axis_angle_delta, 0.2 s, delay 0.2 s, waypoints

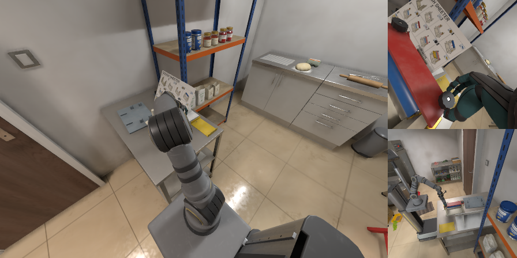R 478 -246 199, 0 0 -100, 25 -97 0, 32, tips 3 16 104, 22 59 105, 3 62 105. Base. Head -43 47. Camera -2 104 716, 50 -47 -73, -69 -73 0

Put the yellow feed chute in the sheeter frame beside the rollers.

position: -0.1 0.0 0.0; gripper: 4.7; thumb: 0.9 -0.7 0.1; index: -0.3 1.1 0.0; middle: 0.0 0.7 0.0
head: 0.1 0.0
